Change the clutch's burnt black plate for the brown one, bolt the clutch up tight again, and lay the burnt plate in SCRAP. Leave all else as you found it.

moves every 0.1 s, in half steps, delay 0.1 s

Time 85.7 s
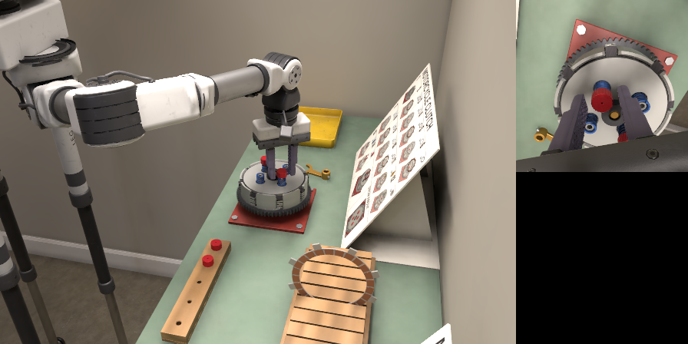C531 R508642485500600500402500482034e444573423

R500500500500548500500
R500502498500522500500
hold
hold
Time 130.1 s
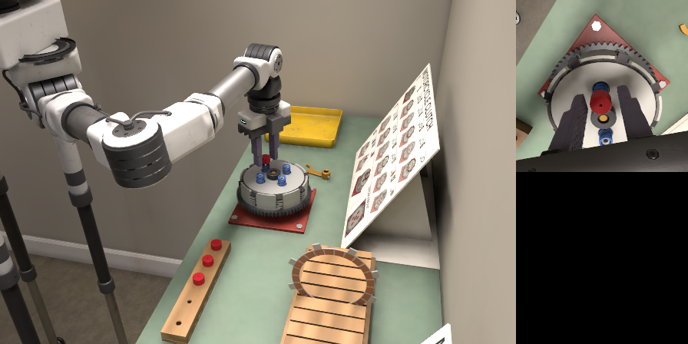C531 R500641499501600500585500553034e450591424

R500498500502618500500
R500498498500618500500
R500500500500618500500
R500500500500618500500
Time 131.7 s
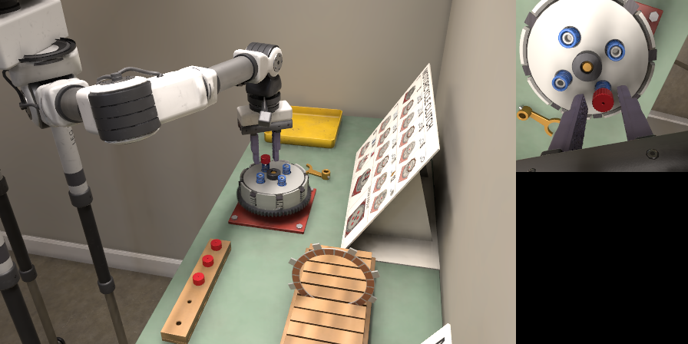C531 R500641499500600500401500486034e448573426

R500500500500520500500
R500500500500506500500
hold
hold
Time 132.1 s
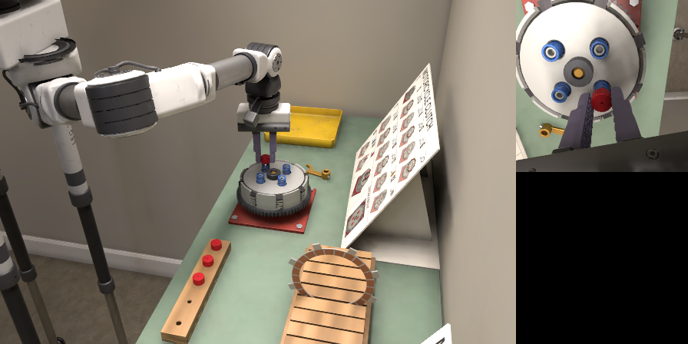C531 R500641499500600500400500508021e448571426

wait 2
R500502500500450500500
R500502500500400500500
R500502500500382500500e505532495
R500502500498382500500
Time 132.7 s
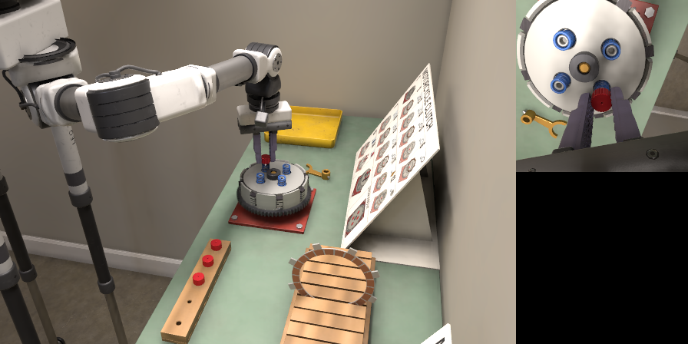C531 R500641499500600500404500472020e448574425

R500502500500382500500
R500502500500382500500
R500502500500382500500
R500502502500382500500
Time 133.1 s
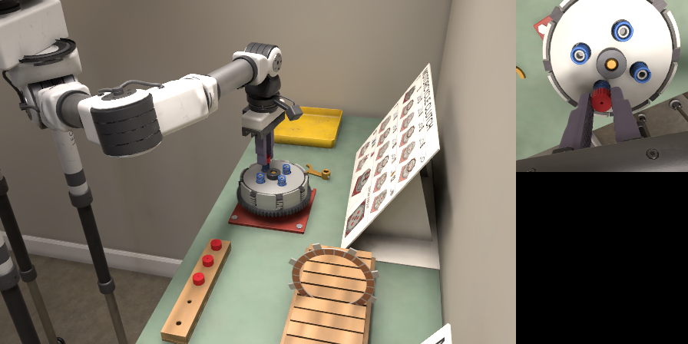C531 R500641499500600500451500413020e449579424

R500502502500380500500e506528499
R500502502500380500500
R500500502500382500500
R500500502500382500500
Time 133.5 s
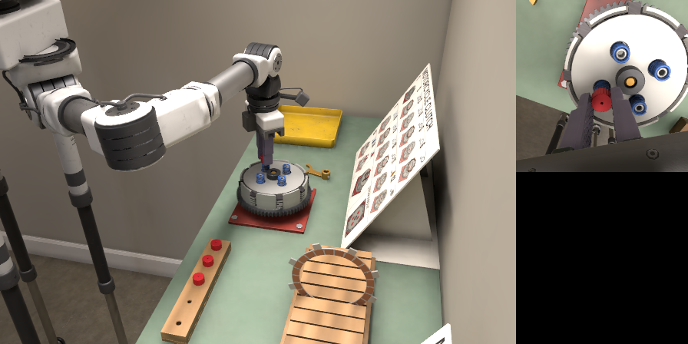C531 R500641499500600500538500407020e449584424

R500500502500382498500
R500500502500380498500
R500500502500380500500
R500500502500382500500
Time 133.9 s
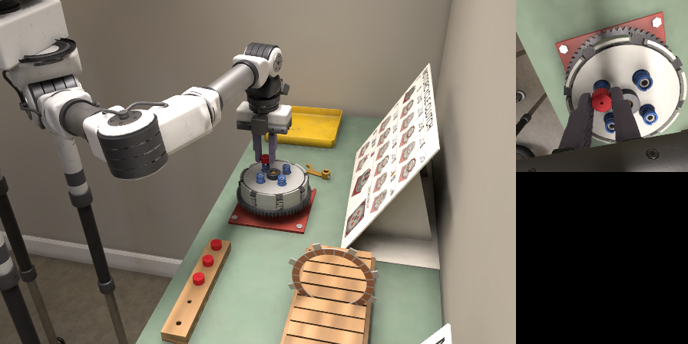C531 R500641499500600500598500482020e450587424

R500500502500382498500e504524501
R500500502500382500500
R498500502500382500500
R498500500500382500500
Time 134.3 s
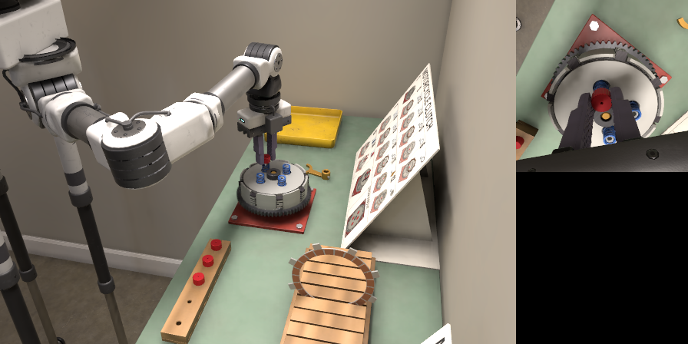C531 R500641499500600500576500565020e450591424

R498500500500382500500
R498500500500382500500
R498500500500382500500
R498500500498388500500
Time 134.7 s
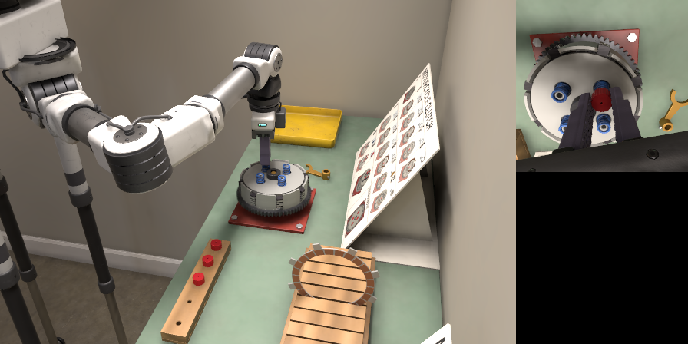C531 R500641499500600500497500600020e451593424

R498500500498418500500
R498498500500452500500
R498496500500478500500
R498492502
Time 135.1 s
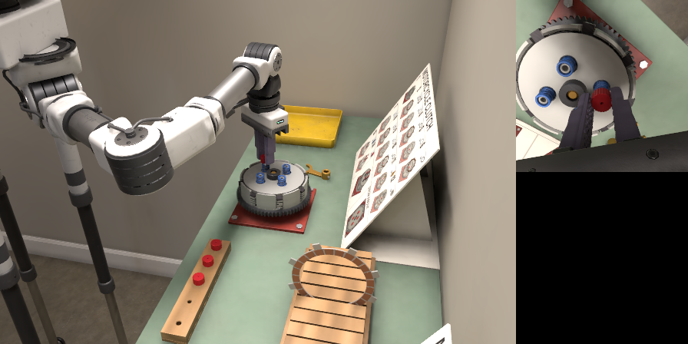C531 R500640499501600500439500579020e451594424

R498490502e502502502
R498490502
hold
hold
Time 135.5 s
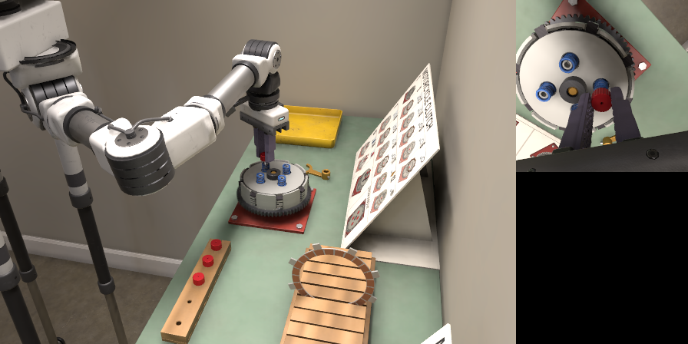C531 R500639500501600500436500577020e451595424

hold
hold
R500478500
R499456496500504500500
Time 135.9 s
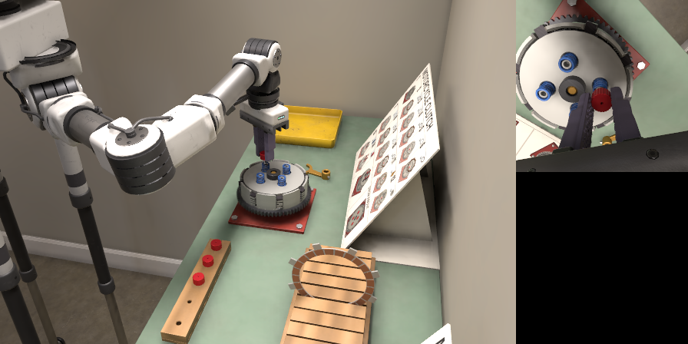C531 R500638500500600500437500577020e451594424

R495454479500520500500e480446489
R485464458500542502500e460440476
R474480435500566502500
R465496418500582500500
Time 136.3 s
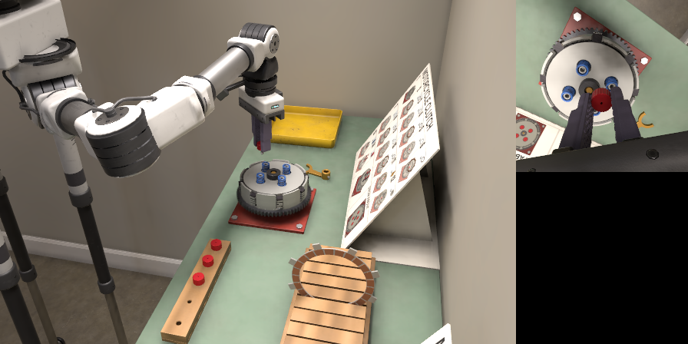C531 R497629493500600500456500590020e447585422

R462504411500590500500
R459506409500594500500
R461504407500594500500
R463502405500594500500
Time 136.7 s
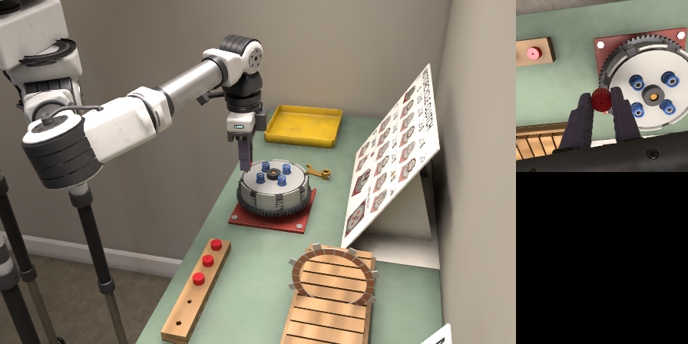C531 R489630474501600500523500597020e428583411

R460500403500594502500
R459500405500594502500
R461504409500594500500
R466506410500594500500
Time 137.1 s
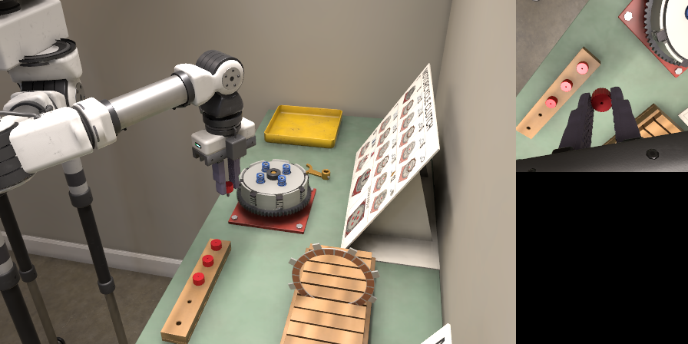C531 R482630455500600500576500565020e406581405

R463504409500594500500
R459504409500594500500
R462506411500596500500
R464512413500598500500
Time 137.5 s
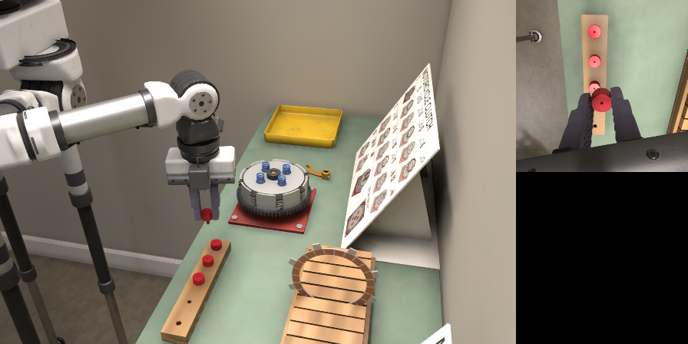C531 R472631433501600501599499490020e388579405

R468530422498600500500
R470550436498600500500
R479564457500586500500
R490570477500568500500
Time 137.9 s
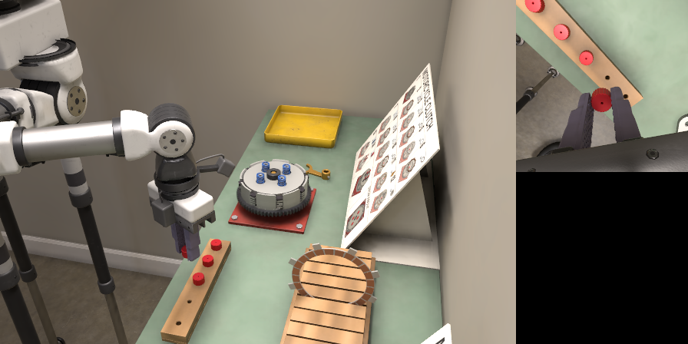C531 R466638418501600500572499430020e376578406

R498558490500546500500
R500540498500528500500
R500520500500514500500
hold
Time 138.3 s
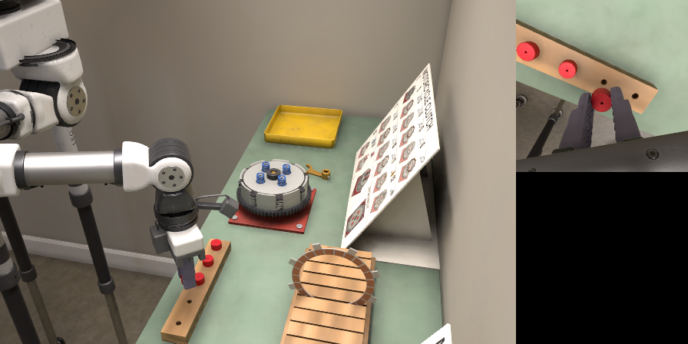C531 R464651415500600500539500408020e375582406

R500500500
hold
R500504500
R500520498
R499536494
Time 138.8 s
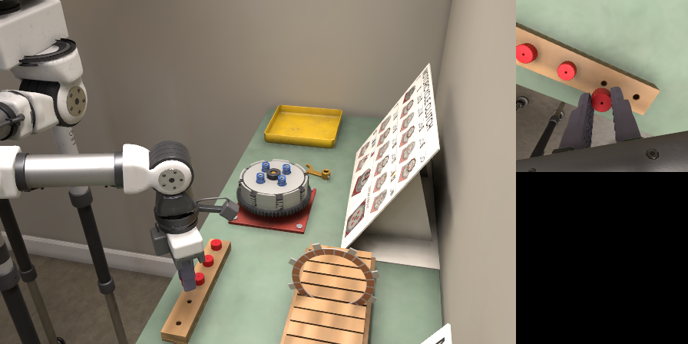C531 R464652415500600500539500408020e375583406

R499540494
R500534498500500500514
R498524498
R498522498
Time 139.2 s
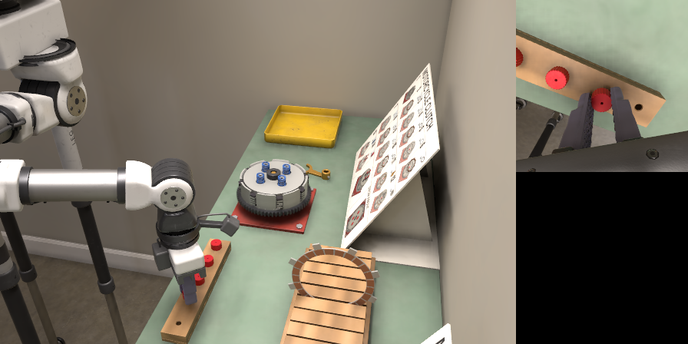C531 R464659414500600500539500408020e375586405

hold
hold
hold
R500500500
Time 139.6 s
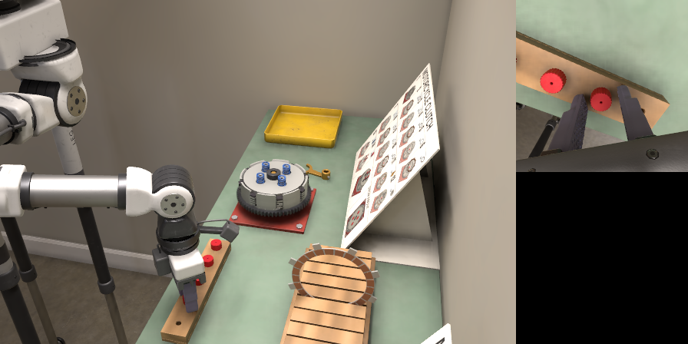C531 R464661414500600500539500408034e375588405

hold
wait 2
R502476500
R504452501500496500510
R508434511500488500500
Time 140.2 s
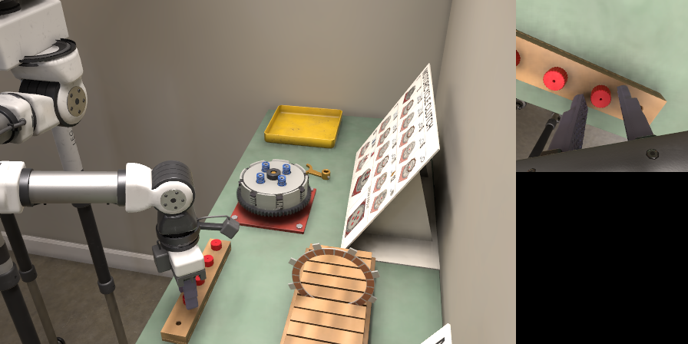C531 R464658414500600500539500408034e375587405

R514426522500480500500
R518418536500472500500
R524414547500466500500
R533432566500466500500
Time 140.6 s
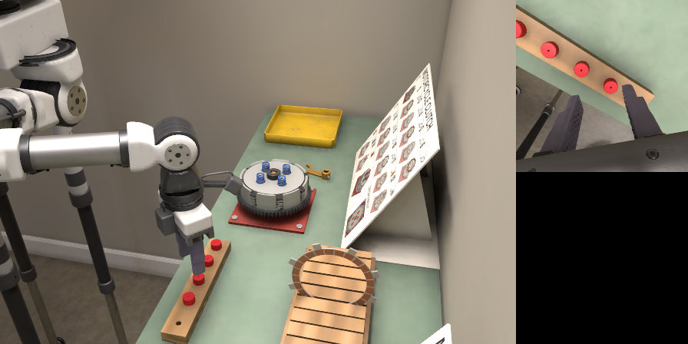C531 R468641420501600500555500416044e377579406

R541456581500468500500
R547478590500470500500
R547490594500474500500
R545500596500476500500
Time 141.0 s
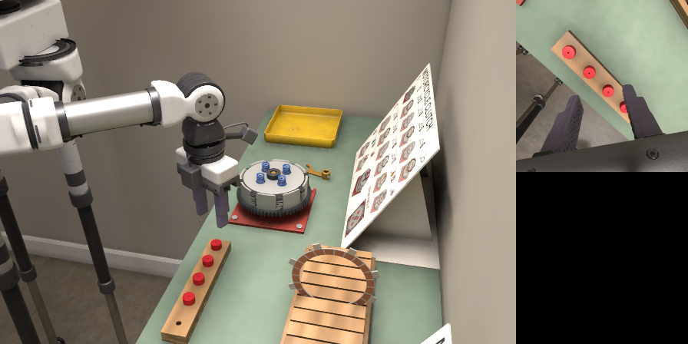C531 R475632435501600500571499430044e389573406

R545506596500476500500
R546508598502476500500
R548504598502476500500
R549502594500476500500
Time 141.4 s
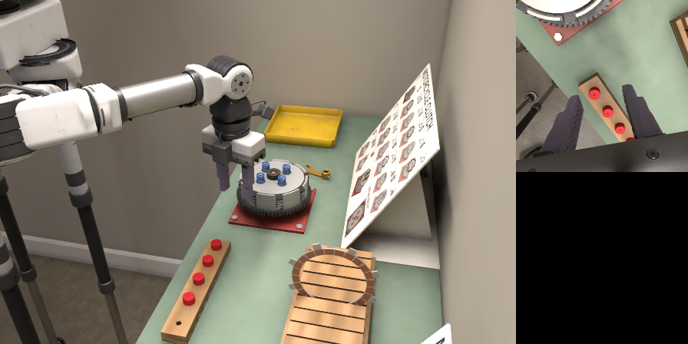C531 R485633456501600500583499444044e409572408

R550502587500476500500
R552504587500474500500
R552508587500476498500
R544512584502478498500
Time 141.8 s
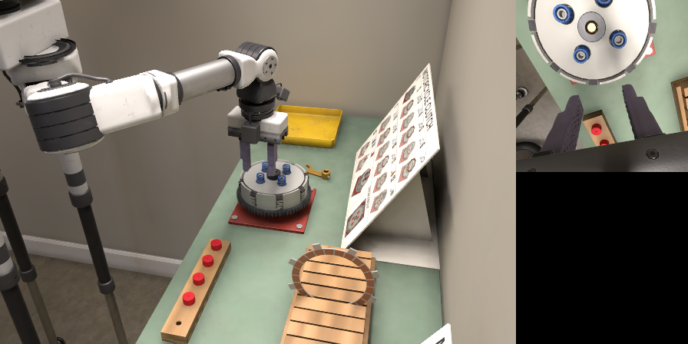C531 R498634479500600499593500463044e430571415

R534518576502480500500
R522530547500488500500
R509540521
R501540504
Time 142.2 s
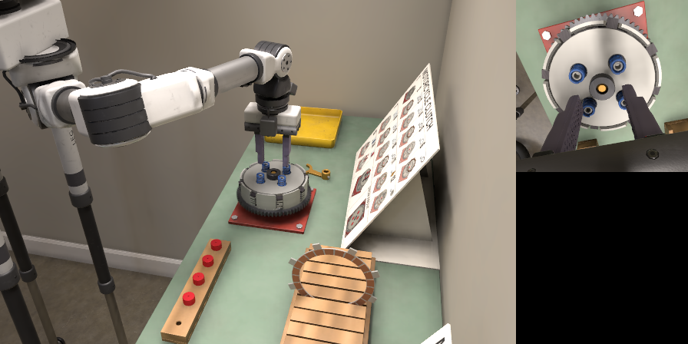C531 R504639492500600500597500474044e445574423

R498534498
R499526496
R500516498
R500508500500498500500
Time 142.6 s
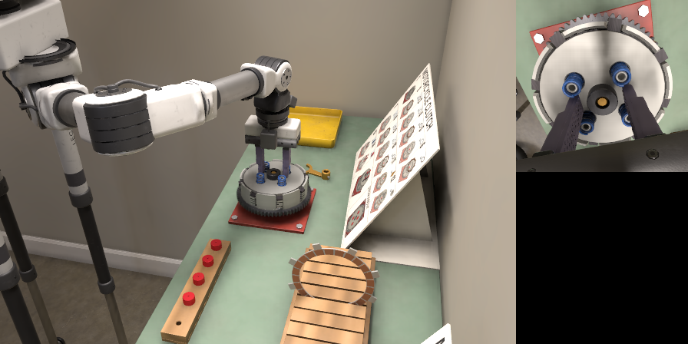C531 R504646492500600500597500474044e446577423

R500502500
hold
R500500500500500500460
R500500500500500500460
R500500500500500500460
hold
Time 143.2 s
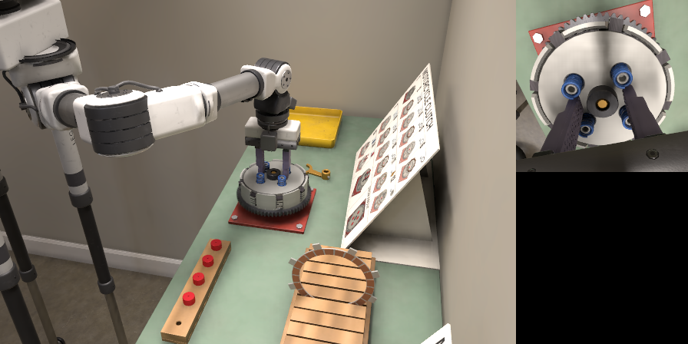C531 R504647492500600500597500475044e446578423

R500500500500500500467
hold
R500498500
R500486500
R500472500
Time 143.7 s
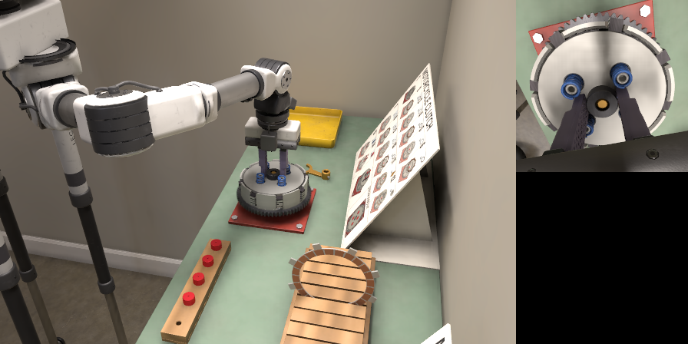C531 R504647492500600500597500475032e446578423

R500466500
R500464498
R500462498
R500462498
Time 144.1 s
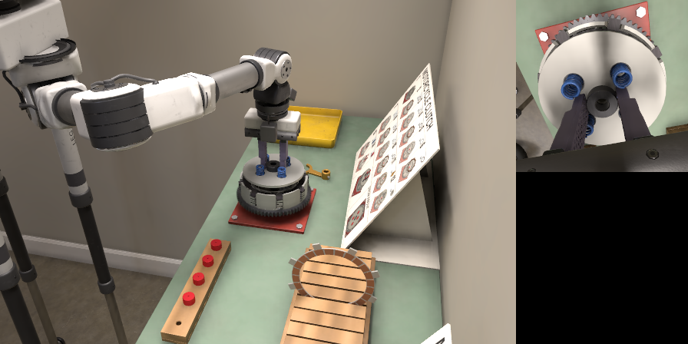C531 R504640492501600500597499475032e445575423

R502462500
R502462500
R500474500
hold
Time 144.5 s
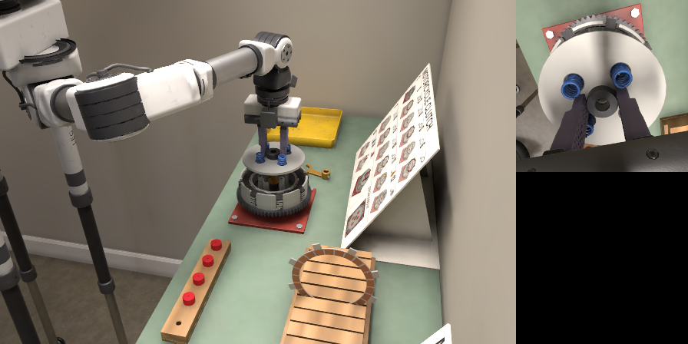C531 R505632492500600500597499475032e444571424

hold
hold
R496498476
R494498448
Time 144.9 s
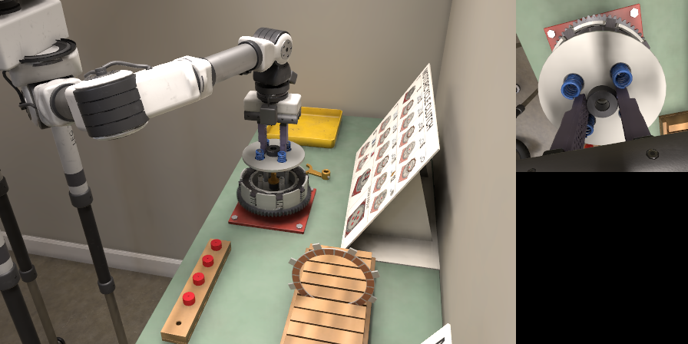C531 R504631491500600500597500475032e444571424

R491496429
R489498419
R488498413
R488498411
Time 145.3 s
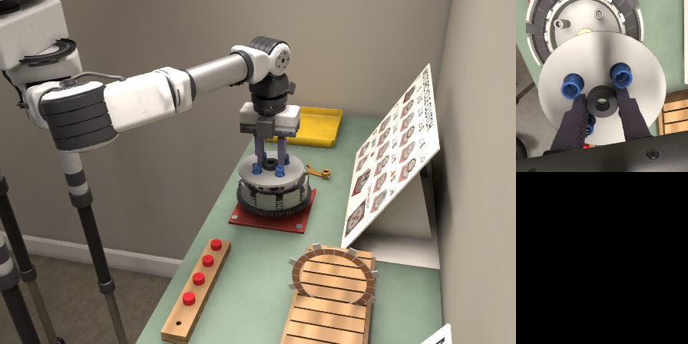C531 R502631475501600500597499475032e435572417

R490496408
R492500408
R490508412
R490520421
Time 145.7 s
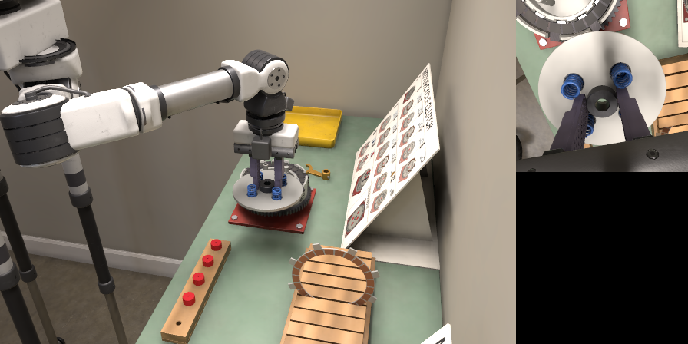C531 R500632455501600500597500475032e422574411

R491542443
R495564466
R496574486
R497570496
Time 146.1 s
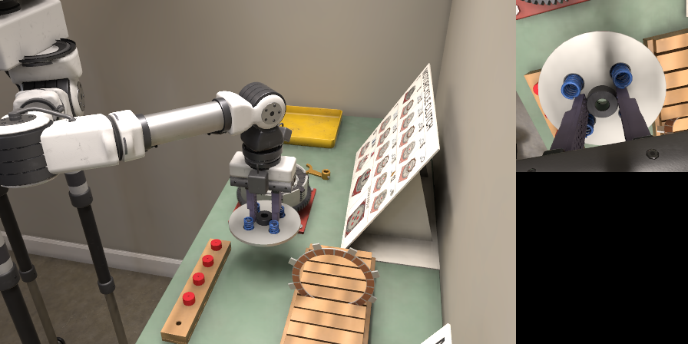C531 R499643444500600500597500475032e416580408

R498556502
R500540502e504526497
R500520500e502520498
Re502510500
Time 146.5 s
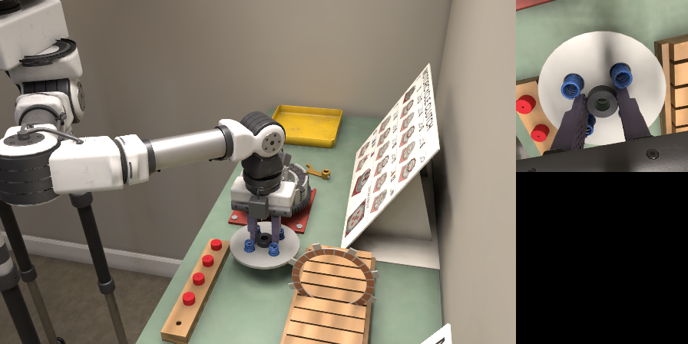C531 R498654444500600500597500475032e416586407

hold
hold
hold
hold
R498512500
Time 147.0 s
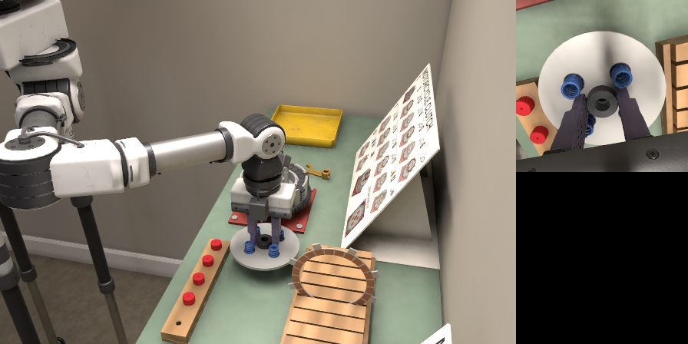C531 R498655444500600500597500475032e416588406

R498526500
R498530500
R500526500500500500515
R500518500500500500512
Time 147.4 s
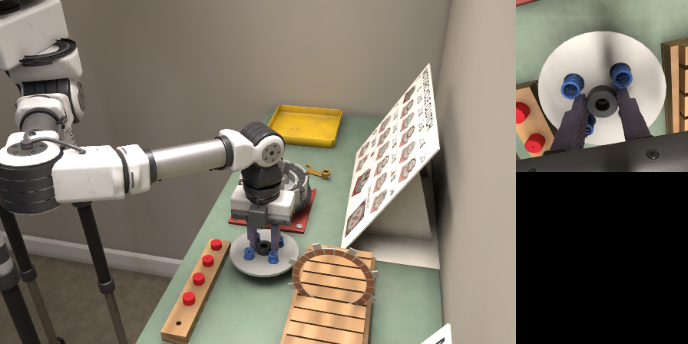C531 R498660444500600500597500475032e416590406

R500510500
R500504500
hold
hold
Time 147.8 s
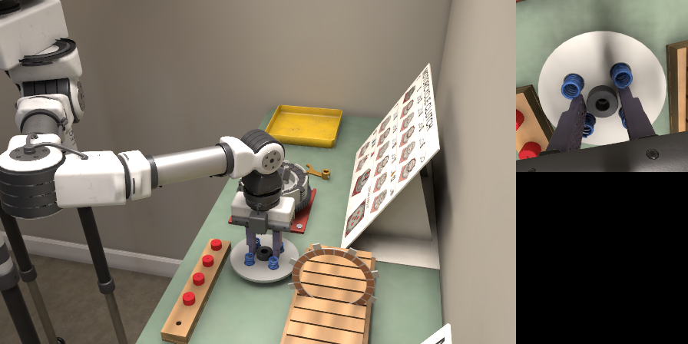C531 R498662444500600500597500475044e417592406

hold
hold
hold
hold
R500478500
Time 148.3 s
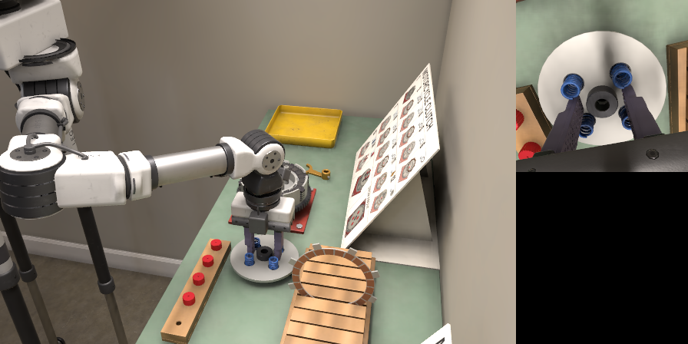C531 R498662444500600500597500475044e417592406

R500452500
R498428500
R497418505500502500500
R492414515500512500500
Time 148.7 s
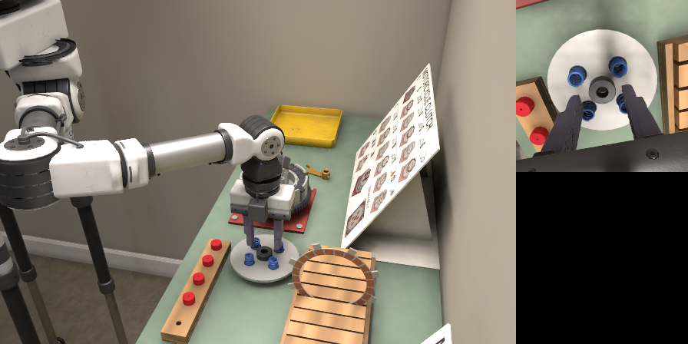C531 R498653444501600500597499475044e416587406

R489422530500524500482
R479446558500544502500
R471472584500562502500
R467488596500572500500
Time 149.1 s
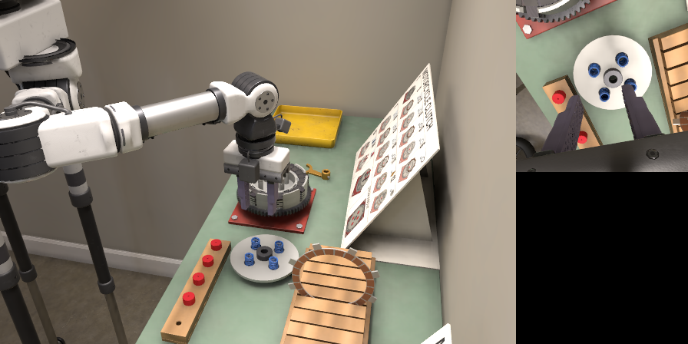C531 R496638449501600500592499462044e416577408

R467494600502576500500
R467498600502578500500
R469500598500576500500e542480522
R470506590500568500500e547502517
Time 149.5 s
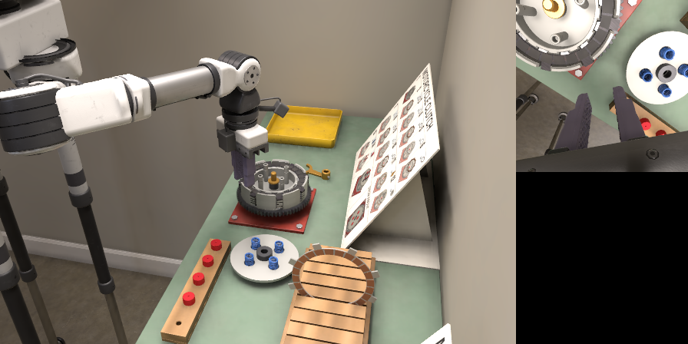C531 R488635473500600500553499415026e421568412

R474514577502558500500e543502517
R485526549502536500500
R495532519
R501522504
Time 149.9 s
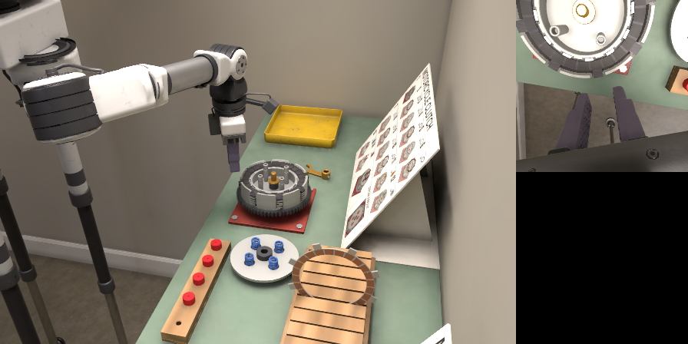C531 R483639489501600499514499401026e430568416

hold
R500500500
hold
R500502498
R499516496
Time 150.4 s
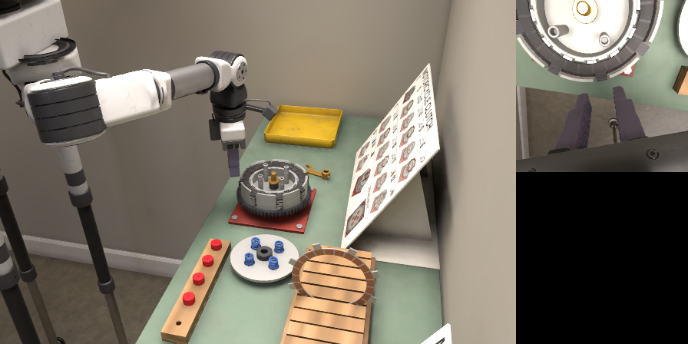C531 R483641489500600500514500401026e431569416

R497530494
R497532496
R499524496
R504516499
